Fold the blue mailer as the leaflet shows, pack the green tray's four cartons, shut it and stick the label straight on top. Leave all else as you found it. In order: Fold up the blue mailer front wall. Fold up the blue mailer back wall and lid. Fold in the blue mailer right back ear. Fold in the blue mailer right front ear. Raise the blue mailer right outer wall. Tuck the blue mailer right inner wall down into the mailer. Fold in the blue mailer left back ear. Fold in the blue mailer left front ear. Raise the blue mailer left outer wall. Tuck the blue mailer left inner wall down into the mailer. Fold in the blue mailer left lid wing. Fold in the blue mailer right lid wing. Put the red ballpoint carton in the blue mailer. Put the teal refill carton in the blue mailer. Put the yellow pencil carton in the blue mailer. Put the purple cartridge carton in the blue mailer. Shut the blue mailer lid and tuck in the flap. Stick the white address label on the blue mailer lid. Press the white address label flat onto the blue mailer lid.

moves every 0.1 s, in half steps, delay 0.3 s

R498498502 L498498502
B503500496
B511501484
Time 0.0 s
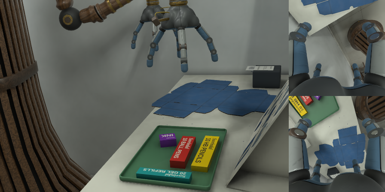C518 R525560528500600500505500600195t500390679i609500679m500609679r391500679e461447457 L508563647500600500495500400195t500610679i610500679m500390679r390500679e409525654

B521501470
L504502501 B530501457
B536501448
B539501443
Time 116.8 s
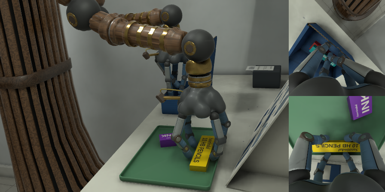C518 R528608457500600500590500543073t500454678i545500679m500546679r454500679e449514520 L518596570494600503407493536000t500473661i532495689m499465690r476497688e444526637

Rt500506498i491501497m501491497
Rt500507498i489502497m501490497r510499497
Rt500507498m502490497r510498497
hold
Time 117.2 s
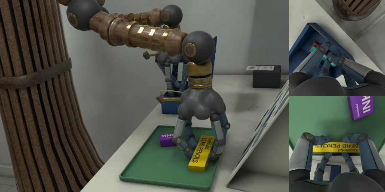C518 R529608456500600500591500542062t500458677i539499677m499540677r460501677e449514520 L518597570494600503407493536000t500473661i532495689m499465690r476497688e444526637

Ri490502496
hold
Ri490503496
Rr510497497
hold
R498480500 L500512502
R498448500 L500538502
R497418506 L508544497498500498500
R495400513m504491497 L519532494495500492500
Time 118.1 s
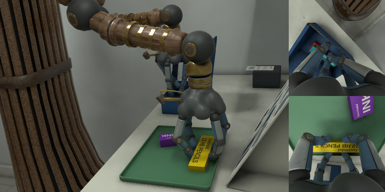C518 R529608456500600500591500542060t500459677i538499677m499539677r461501677e449514520 L518597570494600503407493536000t500473661i532495689m499465690r476497688e444526637

R488412535e485508526 L529518491495500486500
R473444571 L533510489495500486500
R464472596 L531504489495500486500t500499499m500504499
R459488605i490504496r510496496 L523500492495500488500
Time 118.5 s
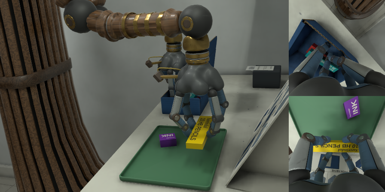C518 R528590458501600499591500542060t500459677i538499677m499539677r461501677e446515523 L521605569497600501407497537000t500473661i532495689m499466690r476497688e445526637

R459496605502502502500 L506488497497500492500
R459500605 L483466508t500496496m500504500
R461500607 L467442513m500503500
R459498607 L467420513t500496496m500503499
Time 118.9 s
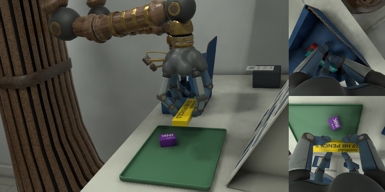C518 R520585478501600499591500542060t500460677i538499677m499539677r461501677e431521529 L527606566505600498407506537000t500474662i532495689m499466690r476497688e445526636

R459498607502502500500 L479420530496510496500t500495496m500501500
R461500607 L490442559491528491500m500503499
R469500608 L499466587488542485500t500499499
R481498611i490505496m505491497r510495496 L504482598486548481500t500498498m500506498
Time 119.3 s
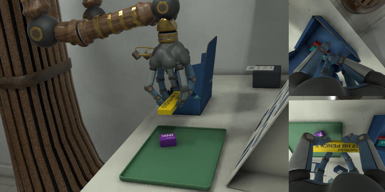C518 R512584501500600499591500541060t500460677i538499677m499539677r462501677e413525528 L522592569507600497408508537000t500473661i532495689m499464691r476497688e440526640

R499500611 L511494601486552479500m500505499
R519502609502500502500 L518498599488556477500
R533504603 L529502589491556475500m500503500
R536504597 L544510576493558473500m500504499
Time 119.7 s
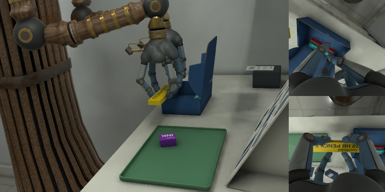C518 R507584524501600499591500541060t500460677i538499677m499539677r462501677e403526526 L523585587515597483425523563000t500472661i532495689m499464690r476497688e424525650

R536504595 L553514561495558472500
R540502592 L549514549497552472500
R543502586 L540510540500542476500
R543504570e549486545 L527506527500528484500
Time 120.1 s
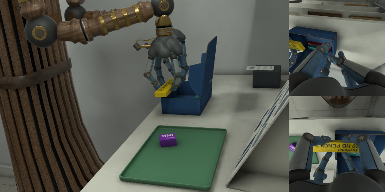C518 R514586546500600499592501540060t500460677i538499677m499539677r462501677e410526532 L531586604522592468464538585000t500473661i532495689m499464690r476497688e415523657

R539504550e540486540 L516504514501516490500
R525502532i490506496m506491497r510494496
R514500515
R504500504 L496498498500500498500
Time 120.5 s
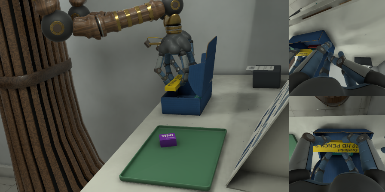C518 R524587564499600499591501540060t500460677i538499677m499539677r462501677e421523541 L540589612525588460495542590000t500472661i532495689m499464690r476497688e419523658

R500498500
hold
hold
hold
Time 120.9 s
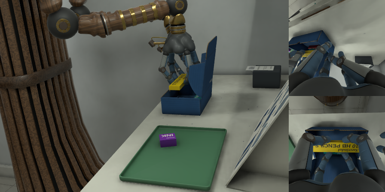C518 R527587567500600499591501540060t500460677i538499677m499539677r462501677e425522545 L540589612526588460497542591000t500472661i532495689m499464690r476497688e419523658

hold
R496498496 L498498496
hold
hold
Ri490507496m507490496r510493496
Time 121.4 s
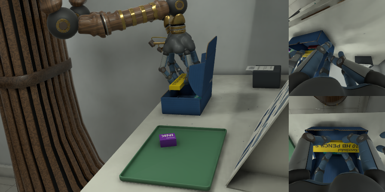C518 R527587567500600500591500540060t500460677i538499677m499539677r462501677e425522544 L540589612526588460497542591000t500472661i532495689m499464690r476497688e419523658

hold
R498500498
R502518498
R506544495500502500500
R506562495
R502566498 L498498498
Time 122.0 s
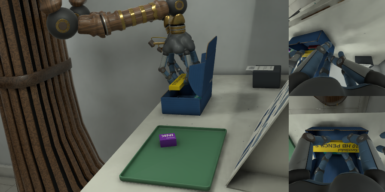C518 R527587567500600500591500540060t500459677i538499677m499539677r462500677e425522544 L540589612526588460497542591000t500472661i532495689m499464690r476497688e419523658

R500558498
R500546498
R502532498
R502522498t500505498i491504496m504492497r508496497
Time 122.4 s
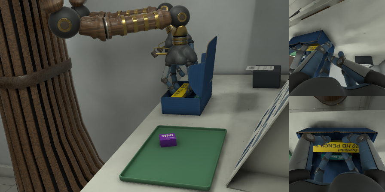C518 R528600566499600499592501540060t500459677i538499677m499539677r462500677e427521545 L540589612526588460497542591000t500472661i532495689m499464690r476497688e419523658

R500512498t500502499i496503499m503496499r504497499
Rt500501500i500501500m499501500r499500500
Rt500499500i501501500m499502501r498500500
Ri501502500m499503501r498500501
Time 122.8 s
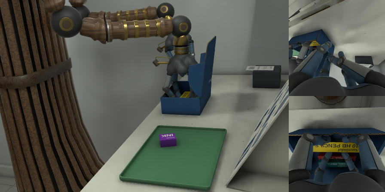C518 R529607566499600500592501540060t500459677i539498677m500538677r462500677e429521545 L540589612526588460497542591000t500472661i532495689m499464690r476497688e419523658

Rr498500501
Rm500504501
Ri501503500
Rt500500499m499505501r497500501
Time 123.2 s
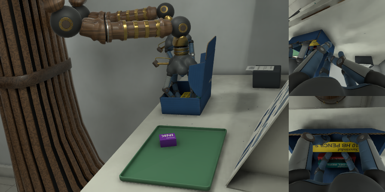C518 R529608566500600500592500540061t500457678i540497678m500538676r461500677e428521545 L540589612526588460497542591000t500472661i532495689m499464690r476497688e419523658

R496484496i501504499m499506501r497500500
R494452499
R488420497i500503500m500504501r498499500
R477406494i502500500m500501500
R457418474t500499501i503499501m501500501r498500501
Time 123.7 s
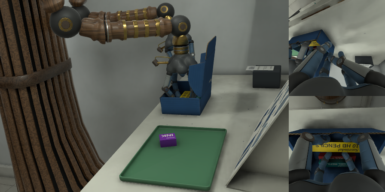C518 R529605566500600499592500540066t500457677i541500677m499543677r459501677e428521545 L540589612526588460497542591000t500472661i532495689m499464690r476497688e419523658

R435442450t500497502i503499502m501502501r498500502
R435470434500476502500i500500501m501500501r500500501
R450488427500446502500i501500501m501501501r499500501
R460496426500428502500t500501500i499500500m500499500r502500500
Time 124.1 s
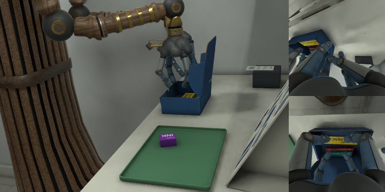C518 R523588562501600500592499540069t500456678i543500678m499545678r457500678e422523541 L540589612526588460497542591000t500472661i532495689m499464690r476497688e419523658

R464496425500424502500t500505499i494500498m500494498r507500498
R464496421498424500500t500503500i498500500m500497500r502500500 L498498500
R465496417498426500500t500502499i497500499m500497499r503500499
R470498409500438500500t500499501i502500501m500502501r498500501
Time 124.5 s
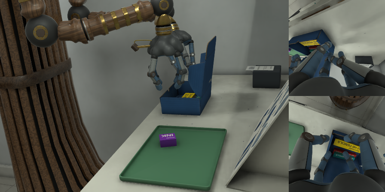C518 R512585547500600500568500573070t500455679i544500679m500545679r457500679e410526532 L540589612526588460497542591000t500472661i532495689m499464690r476497688e419523658

R480500404500454500500t500500501i501500501m500500501
R489500399498470500500
R497502398498480500500
R500502400498486500500
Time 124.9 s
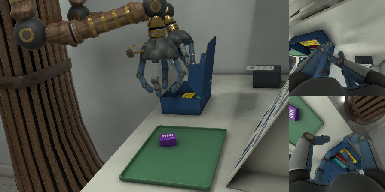C518 R506584528501600501524499597065t500457679i541500678m500542678r459500678e403526526 L540589612526588460497542591000t500472661i532495689m499464690r476497688e419523658

R500500400498488500500
R500500400498488500500
R500500400498488500500
R500506403498488500500
